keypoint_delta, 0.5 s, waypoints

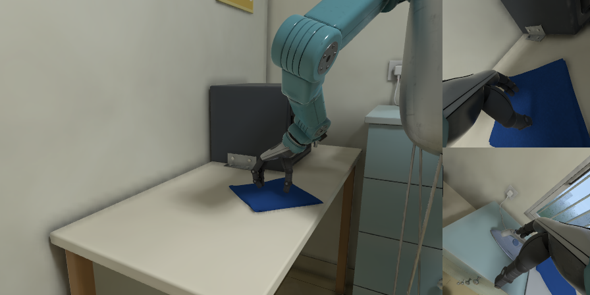R 677 -124 947, 0 100 0, 51 0 86, 96, tips 15 -12 123, 21 106 124, 4 106 125. L 146 310 855, -2 100 0, 81 2 -58, 62, tips 15 -8 125, 21 -85 125, 4 -85 125. Camera 1091, 0 23 97, 100 1 0

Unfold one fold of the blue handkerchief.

R500500500 L500518500504500498496500503t500500500i500500500m500500500
